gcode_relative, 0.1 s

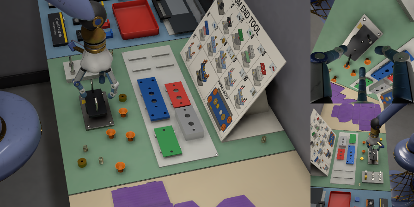R 415 52 88, -1 -1 -100, 99 12 -1, 69, tips 0 -47 147, 35 20 146, -35 21 146. Base. Camera 231 -1067 1092, 22 69 -69, 95 -30 0

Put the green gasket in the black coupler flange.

G91 G1 X5.5 Y-7.5 Z9.4 A0.3 B0.0 C3.8 S64.1
